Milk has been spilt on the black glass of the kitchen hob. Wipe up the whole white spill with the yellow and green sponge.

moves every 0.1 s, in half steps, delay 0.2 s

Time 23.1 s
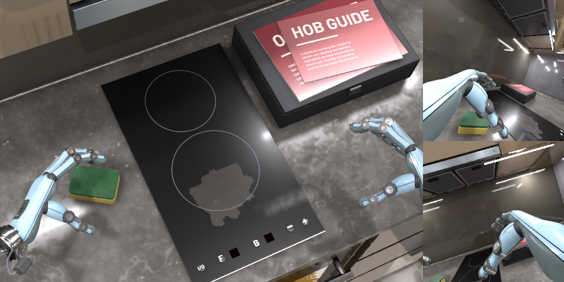C563 R588780385412547505489469595108t516523626i525655627m507655627r489656622l472656603e636842320 L466808376586551509495525403108t516477626i525345628m506345627r488344622l472344603e432790264

done
